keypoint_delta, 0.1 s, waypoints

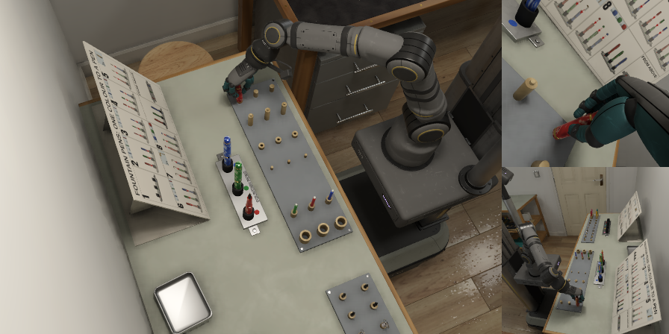R 8 1234 806, -1 100 6, -92 2 -39, 10, tips 14 27 104, 18 48 105, 3 51 106. Base. Camera 2148, 3 90 43, 100 -3 0

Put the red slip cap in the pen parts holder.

R500501500506499503494499498t500496500i500503500m500504500 B500501500
